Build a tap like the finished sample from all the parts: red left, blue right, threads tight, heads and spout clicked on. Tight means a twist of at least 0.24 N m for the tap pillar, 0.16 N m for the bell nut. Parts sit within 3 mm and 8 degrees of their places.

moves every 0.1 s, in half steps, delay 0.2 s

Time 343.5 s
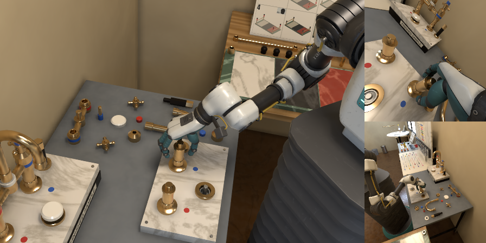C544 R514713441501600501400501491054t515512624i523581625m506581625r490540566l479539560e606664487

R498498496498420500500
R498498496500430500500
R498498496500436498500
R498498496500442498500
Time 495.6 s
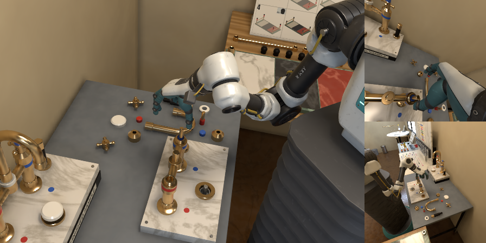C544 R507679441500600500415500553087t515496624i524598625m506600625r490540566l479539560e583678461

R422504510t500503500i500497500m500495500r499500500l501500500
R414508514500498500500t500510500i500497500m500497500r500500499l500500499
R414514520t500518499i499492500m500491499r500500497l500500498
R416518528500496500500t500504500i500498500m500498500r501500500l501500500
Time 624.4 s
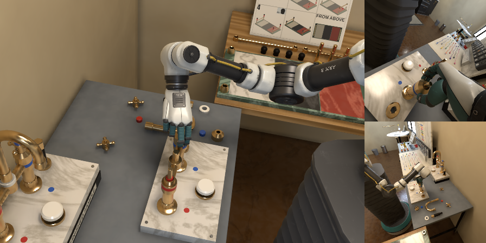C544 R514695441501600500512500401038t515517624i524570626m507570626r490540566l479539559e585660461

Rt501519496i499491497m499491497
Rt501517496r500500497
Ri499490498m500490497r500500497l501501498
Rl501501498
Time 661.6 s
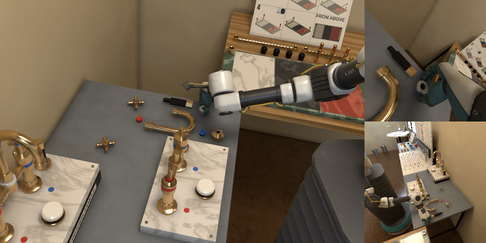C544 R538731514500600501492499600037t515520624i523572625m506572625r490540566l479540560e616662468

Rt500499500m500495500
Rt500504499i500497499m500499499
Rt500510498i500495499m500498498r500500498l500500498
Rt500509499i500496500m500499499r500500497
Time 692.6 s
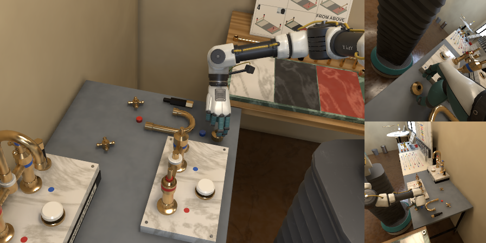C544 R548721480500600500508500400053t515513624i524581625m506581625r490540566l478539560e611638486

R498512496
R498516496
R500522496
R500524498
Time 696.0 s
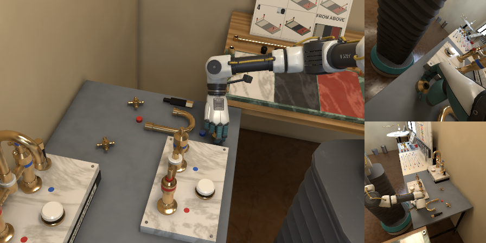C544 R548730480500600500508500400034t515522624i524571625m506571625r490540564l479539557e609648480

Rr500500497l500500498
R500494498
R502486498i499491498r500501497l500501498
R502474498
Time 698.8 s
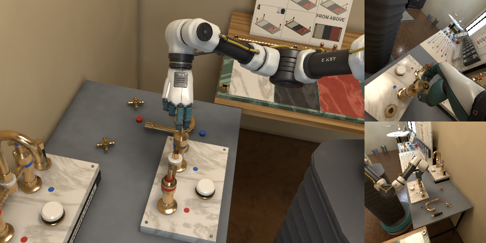C544 R514679440501600500499500400034t515522624i524570625m506571625r490542556l478542551e585652469

hold
hold
hold
hold
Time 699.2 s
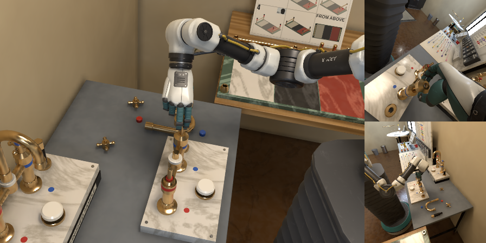C544 R513679441500600500500500400034t515522624i524570625m506571625r490543556l478542551e585652469

hold
B501504501
B503515502
R502496494 B506530504
B509543506
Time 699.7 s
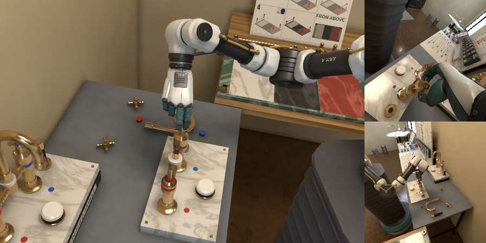C544 R513679440500600500500500400034t514522624i524570625m506571625r490543556l478542551e585652468

B511550507
B512552507
B511547506
B508536505
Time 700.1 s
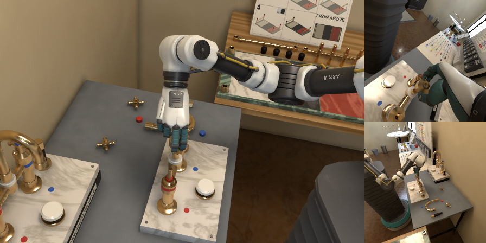C544 R510678417500600501501501400034t514522624i524570625m506571625r490543556l478542551e582653451

B504520503
hold
hold
hold
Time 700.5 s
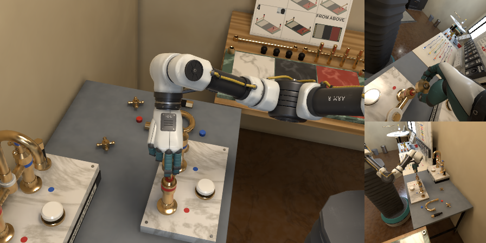C544 R507678402500600501503501400034t514522624i524570625m506571625r490543556l478542551e579652435

hold
hold
Rt502517496
hold
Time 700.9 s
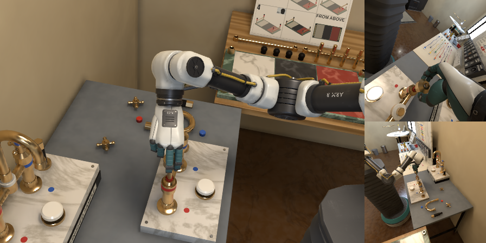C544 R508679404500600500503500400034t514522624i524570625m506571625r490543556l478542551e578652435

hold
hold
hold
R502496496
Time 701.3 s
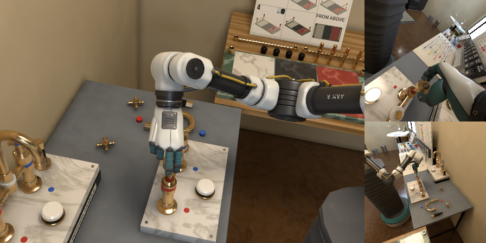C544 R507679403500600501503501400034t515522624i524570625m506571625r490543556l478542551e578652434

hold
hold
hold
R500500498
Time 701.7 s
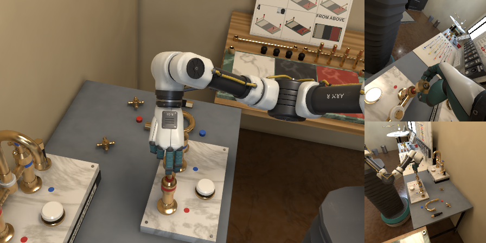C544 R507679403500600501503501400034t515522624i524570625m506571625r490543556l478542551e578652434

R500502498500498500500
R500508498500494500500
R500514498498492500500
R500520498498492500500
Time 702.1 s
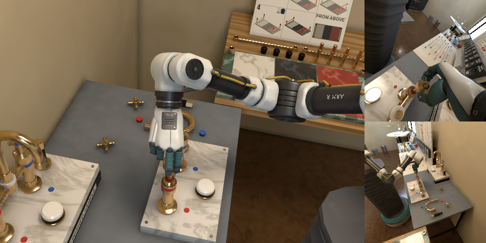C544 R507679403500600500504500400034t515522624i524570625m506571625r490543556l478542551e578653434

R502524500498492500500
R502522500500492500500
R504520500500492500500
R502512498500494500500
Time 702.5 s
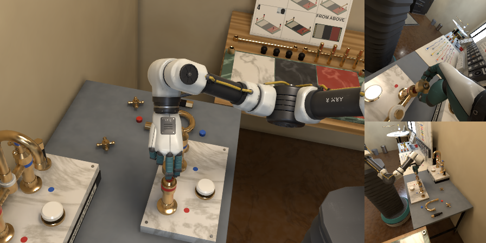C544 R507683403500600499509499400034t515522624i524570625m506571625r490543556l478542551e577655431

R502506498500496500500
hold
hold
hold
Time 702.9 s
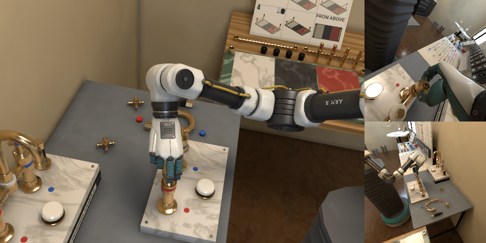C544 R507687404501600499513499401034t515522624i524570625m506571625r490543556l478542551e577656429

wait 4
R502498500
R500500502
hold
hold
R502500498
hold
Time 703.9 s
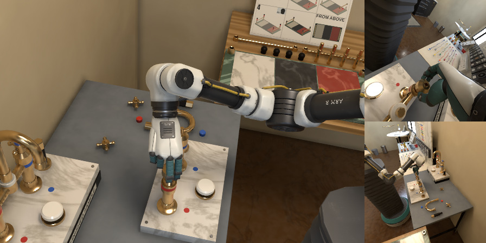C544 R507687404500600499513499401034t515522624i524570625m506571625r490543556l478542551e577656429

hold
hold
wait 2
R500502500
R500504500
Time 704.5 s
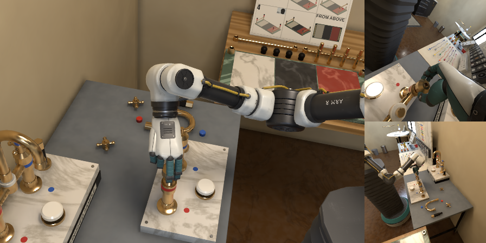C544 R507687404500600499513499401034t515522624i524570625m506571625r490543556l478542551e577656429

R500506498
R500508498
R500508498
R502508500
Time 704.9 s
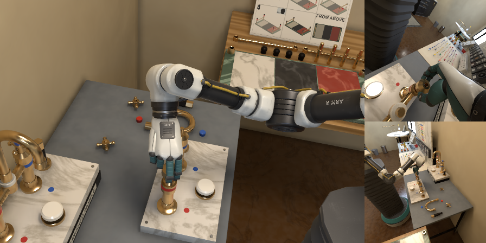C544 R507687404500600499513499401034t515522624i524570625m506571625r490543556l478542551e577656429

R502510500
R502512498
R500504496
hold
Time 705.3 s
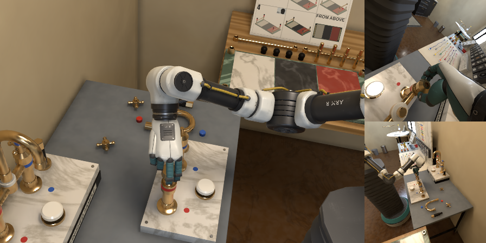C544 R507689404500600499513499401033t515522624i524570625m506571625r490543556l478542551e577657429

R502496496
hold
hold
hold
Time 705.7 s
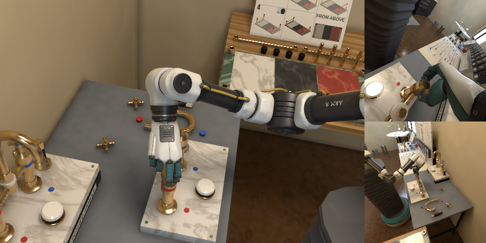C544 R507690404500600499513499401033t515522624i524570625m506571625r490543556l478542551e577658428

R502498498
R502502498498500500500
R502506500496500498500
R502508500496500496500
R502506500
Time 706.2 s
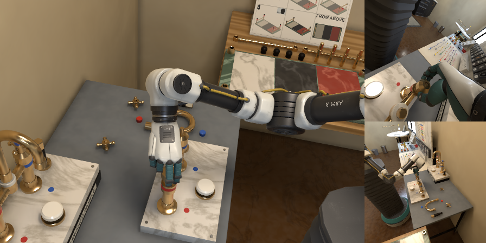C544 R507691404501600498513498401033t515522624i524570625m506571625r490543556l478542551e577658428

R502504498498500498500
hold
hold
hold
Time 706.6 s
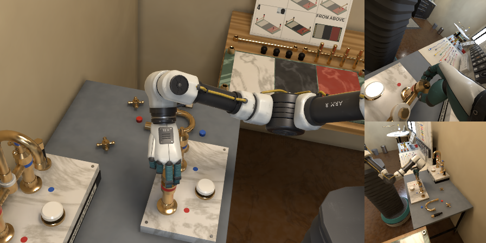C544 R507692404503600496513496401033t515522624i524570625m506571625r490543556l478542551e577658428

hold
Rt500516497
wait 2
R502498498500500498500
R502498500
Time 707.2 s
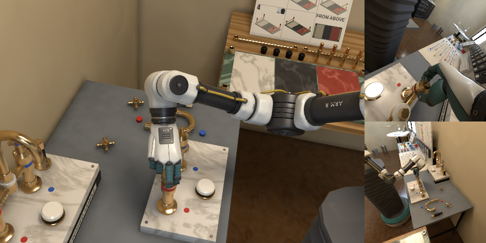C544 R507692404503600496513496401034t515522624i524569625m506571625r490543556l478542551e577658427

R500498500500500498500
R500498500
R500500498
R500500498502500500500
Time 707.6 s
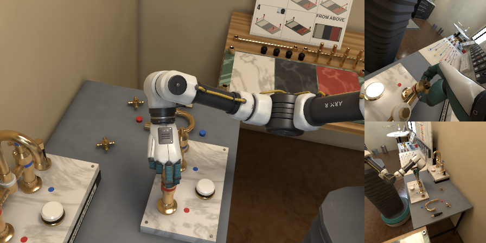C544 R507693404504600496513495401034t515522624i524569625m506571625r490543556l478542551e576658427

R500500500
R502502500
R502502498
R500502498
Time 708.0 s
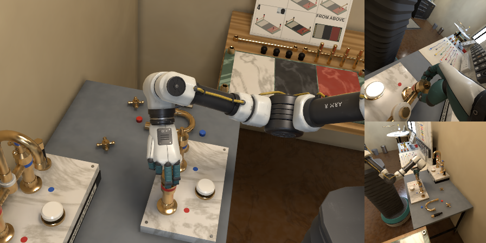C544 R507694404504600496513496401034t515522624i524569625m506571625r490543556l478542551e576658426

R498502498
hold
hold
hold
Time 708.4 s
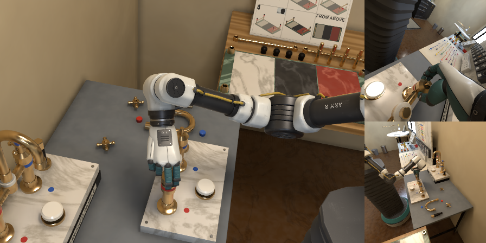C544 R507694404504600496513496401034t515522624i524570625m506571625r490543556l478542551e576659426

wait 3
R500500498
R502500498
R502500498500508500500
R502500498500516500500
R502500498500528500500
R502500498500536500500
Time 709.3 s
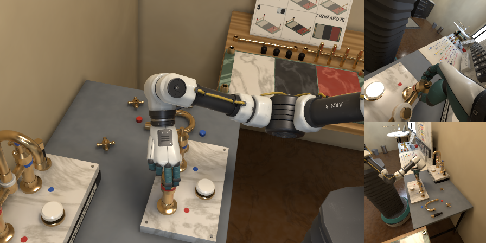C544 R507695404504600496510496401033t515522624i524569625m506571625r490543556l478542551e576659426

R502500500500540500500
R502502500500542500500
R502502498500542500500
R502502498500542500500
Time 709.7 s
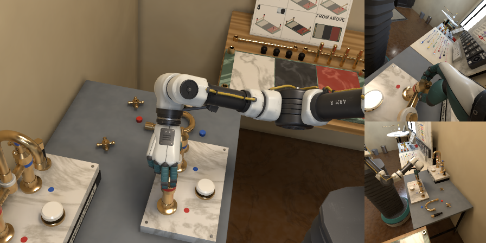C544 R507694404503600496490496401033t514522624i524569625m506571625r490543556l478542551e583657432

R502502500498542500500t503516497m500490497
R502500500498542500500
R502500500500542500500
R502500498500542500500
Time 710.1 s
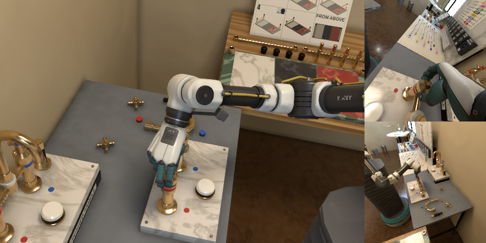C544 R508695404502600495463496407033t514522624i524569625m506571625r490543556l478542551e591654438

R502500498500542500500
R504500498500542500500
R504500498500542500500
R502500500500542500500
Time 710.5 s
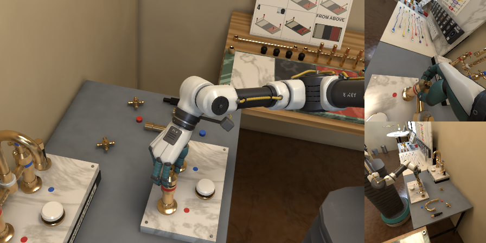C544 R507695404500600494436495424033t515522624i524570625m506571625r490543556l478542551e598651443

R502500500500542500500
R502500498500542500500
R502500498500542500500
R504500498502542500500
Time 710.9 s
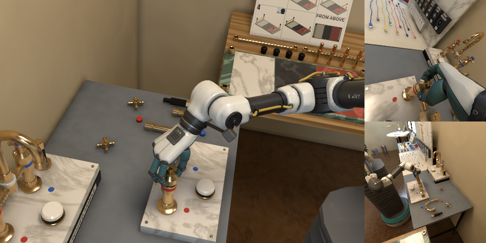C544 R507695404498600494417495445033t516523624i524570625m506572625r490543556l478542551e604652443

R502500498502542500500
R502500498500542500500
R502500498500540500500
R500500498500540498500
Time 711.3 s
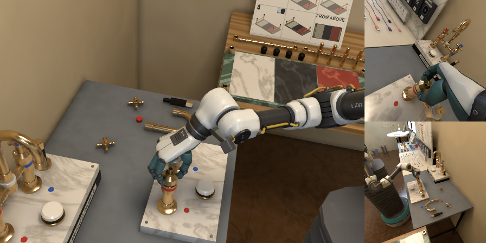C544 R508695404497600495405495470033t516522624i524570625m506571625r490543556l478542551e608659437

R500500498500542498500
R500502498502542500500
R502502498502542500500
R500500498502540500500
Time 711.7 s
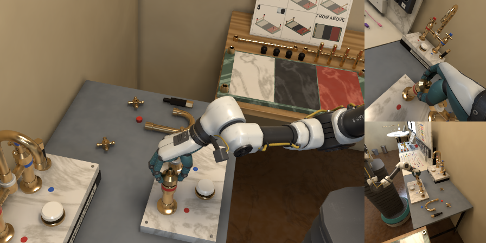C544 R507695403496600495400496498033t516522624i524570625m506571625r490543556l478542551e609668426

R500500498500540498500t500516496
R500500498500542498500
R500500498500542500500
R500500498502542500500
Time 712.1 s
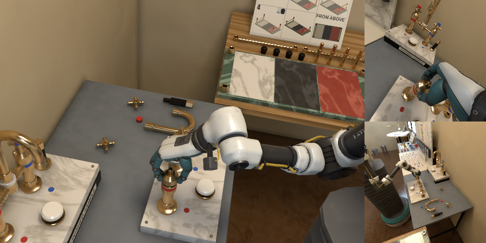C544 R507695403495600496403496525033t516522624i524570625m506571625r490543556l478542551e608676410

R500500498502540500500
R500500498502540498500
R500500498500542500500
R500498498500542500500
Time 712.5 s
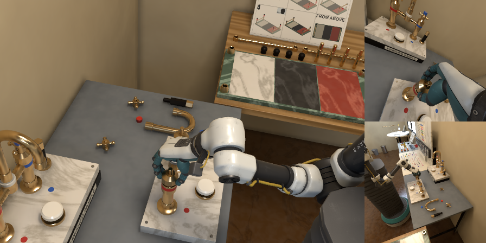C544 R507695403494600498414496551033t515522624i524570625m506571625r490543556l478542551e604681395

R500498498500540500500
R500498498502540498500
R500498498502540498500
R500498498500542500500
